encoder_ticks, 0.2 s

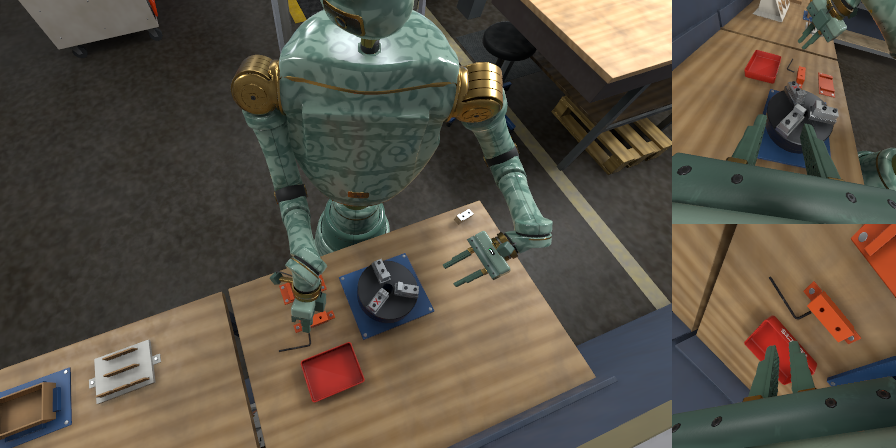R joints 18 -7 -17 103 26 -114 -30, 493 -116 127, 46 -2 -89, -88 14 -45, 14. L joints -12 31 17 120 114 -90 148, 357 251 197, 38 -78 -49, -90 -44 -1, 42. Torso joints 430. Base. Camera 649 -25 1029, -45 -4 -89, -6 100 -1
2249,1964,1851,3222,2343,752,1711,14,1906,2406,2239,3419,3349,1020,3727,42,430,0,0,2048

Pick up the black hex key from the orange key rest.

2279,1952,1884,3170,2362,730,1944,14,1906,2406,2239,3418,3350,1020,3727,41,430,0,0,2048
